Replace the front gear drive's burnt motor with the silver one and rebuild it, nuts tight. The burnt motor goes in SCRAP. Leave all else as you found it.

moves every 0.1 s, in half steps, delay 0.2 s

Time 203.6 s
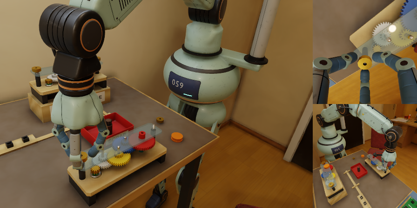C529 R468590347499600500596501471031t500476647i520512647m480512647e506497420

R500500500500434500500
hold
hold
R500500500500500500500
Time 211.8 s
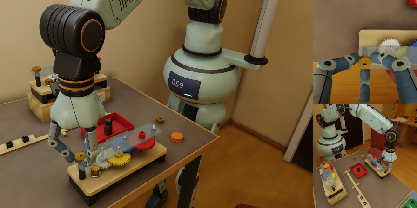C529 R468590348500600500597500522022t500481648i517509648m484510648e506497420

R500500500500602500500t500512495i484492492m514490492
R500500500499610502500
R500500500499612502500
R500498500500612500500i485493492
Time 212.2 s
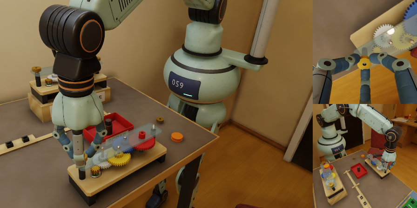C529 R468590348500600500591500459020t500482646i516508647m485510646e506498420

R500500500500612500500
R499500502500610500500
R499500502500610500500
R499500502500612500500
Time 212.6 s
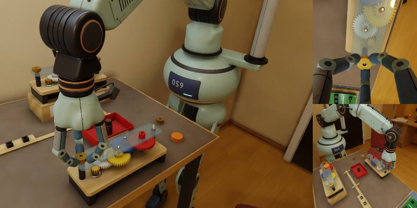C529 R468590347500600500531500405019t500482647i515508647m485510646e506497420

R500500500500612500500
R499500502499612502500
R499500502500612503500
R500500500500612500500t500510495i485493492m512489492
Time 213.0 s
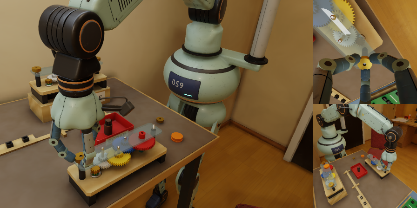C529 R468590347500600500450500414019t500483647i515509647m485510646e506498420

R500500500500612500500
R500500503500610500500
R502500501500612500500
R502498501499612502500
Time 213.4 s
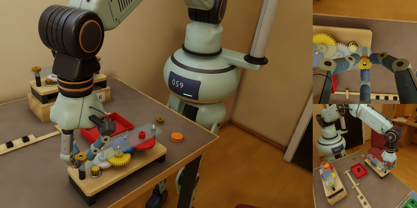C529 R468590347500600500402500480019t500482646i515509647m485509646e506498420

R502498501500612503500
R502500501502612501500
R502500501500612500500
R502498501499610502500
